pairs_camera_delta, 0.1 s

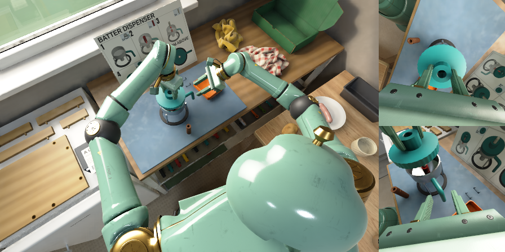R 38 -168 899, -73 37 57, -20 -92 34, 46. L -78 -132 808, 2 39 92, -79 -56 25, 42. Base. Camera 877, -2 -39 -92

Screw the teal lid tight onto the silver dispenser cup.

R: position x=-1 y=+3 z=+5 | L: position x=+0 y=+2 z=+3 rotation rx=-0.1 ry=-0.6 rz=-1.4 grip=-10 | base forward=+0 left=+0 turn_left=+0.0
